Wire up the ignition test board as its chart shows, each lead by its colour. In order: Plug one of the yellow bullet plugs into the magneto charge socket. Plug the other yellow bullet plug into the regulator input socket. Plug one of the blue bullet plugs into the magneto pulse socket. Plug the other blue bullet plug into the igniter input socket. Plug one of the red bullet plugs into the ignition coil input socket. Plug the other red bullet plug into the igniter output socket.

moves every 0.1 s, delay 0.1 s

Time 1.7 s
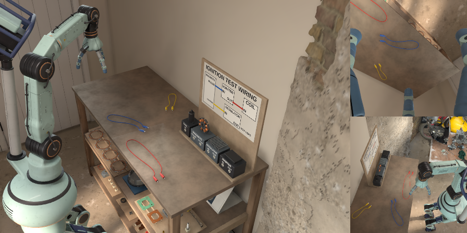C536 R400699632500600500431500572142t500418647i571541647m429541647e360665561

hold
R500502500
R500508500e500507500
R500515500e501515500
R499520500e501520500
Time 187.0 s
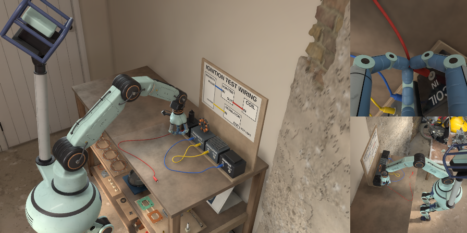C536 R504805632503600502583496556003t500492632i509505633m490504632e445700581

R502500501m504500498
hold
hold
Rt500503498i494498497m506499497
R502499501t500506496i491496494m509497494
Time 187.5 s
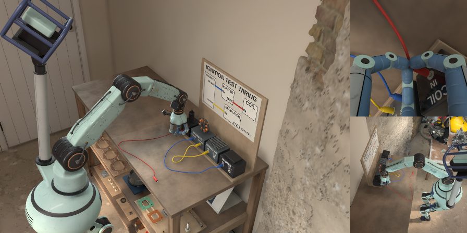C536 R504805632503600502583496556003t500492633i509504633m490503632e445701581

R502499501500500499500t500508494i489494491m512495492
R502500501i488494491
R503500501501500499500
R503500501t500506496i491496494m508498494
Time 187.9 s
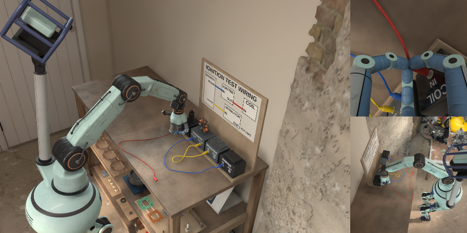C536 R505805632504600502583496556002t500492632i509504633m491502632e445701581

R503500501501501499500t500504498i494498497m505500497
hold
R503499502501500498500
hold
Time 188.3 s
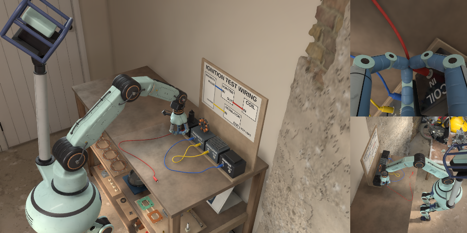C536 R505805632505600503583494555002t500492633i509504633m491502633e445700581

R504499503501500499500
R504499503501500499500i494498496
R504499503
R504499503501500499500t500505497i493498495m507500496
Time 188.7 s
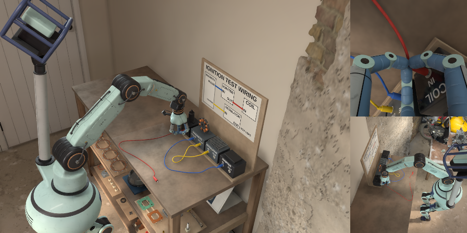C536 R505805633506600504583492555002t500491633i509503633m491502633e444700580

R505499503501500498500t500506497i493497495
Rt500506496i492497494m508499495
R504499502501500499500t500507495i491496493m509499494
R504500502501500499500m509498494
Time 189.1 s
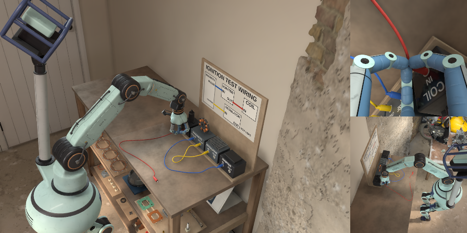C536 R506805633508600505583490555002t500491633i509503633m491502633e444700580

Rt500508495i490496492m510498493
Ri489495492m511498493
Rt500509494i488495491m511497492
Rm512497492
hold
R502499501
R502499500
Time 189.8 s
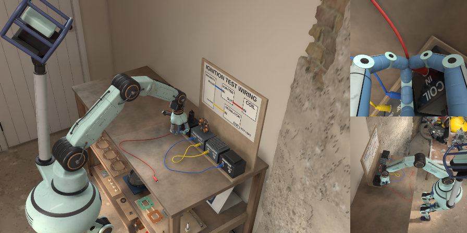C536 R506805633509599506583489555002t500491633i509503633m491501632e444699580

R501500500t500509495i489495492m510498493
R500500499t500506497i493497495m507500496
R499500499t500505498i494498496m505501497
R499500499
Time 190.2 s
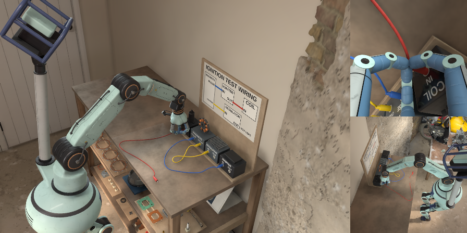C536 R506805633509599506583489555002t500492633i509504633m491502633e444699580

R498500498m506499496
R498500498t500504497
hold
hold
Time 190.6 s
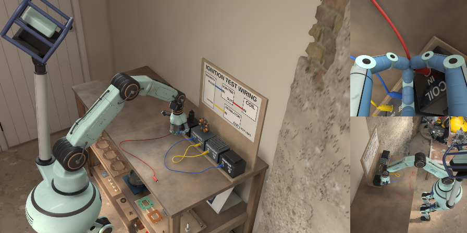C536 R506805633509599506583489555002t500493633i509506633m491504633e443698580

Rt500502498i495497496m505499497
Rt500496499i500500498m499502498
R498500499t500489500i507503499m493505499
Rt500487501i509505500m491506500
Ri509504500m492506501
Rt500495500i505503500m495503500
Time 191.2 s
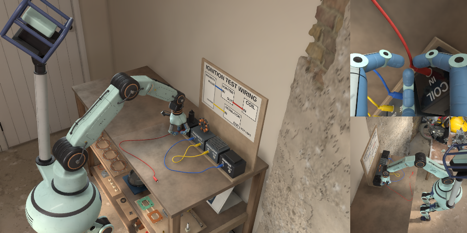C536 R505805632509599506583489555022t500481633i516510633m484509633e443698580

Ri502501500m498501500
hold
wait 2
R499500499
R498500499
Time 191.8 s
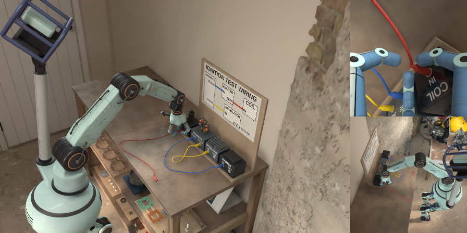C536 R505805632509599506583489555026t500479633i518511633m482510633e443698580

R498497499
R498492499
R494483495500502500500
R486472489499505501500
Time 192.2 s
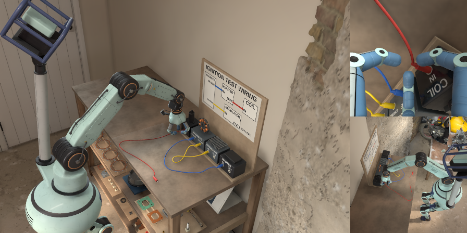C536 R504802632509599506583489555026t500479633i518511633m482510633e442696579

R481469486499508502500
R481478487498510503500
R487489491498508503500
R495496496
